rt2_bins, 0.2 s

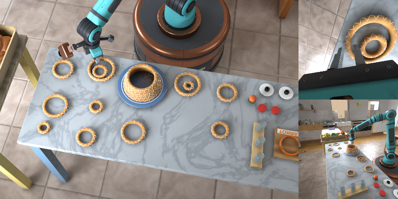R 639 -253 22, 0 0 -100, 70 71 0, 28. Camera 1485 315 1620, -41 -15 -90, -33 95 -1

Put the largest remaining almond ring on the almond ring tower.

0 129 129 125 128 128 128 191
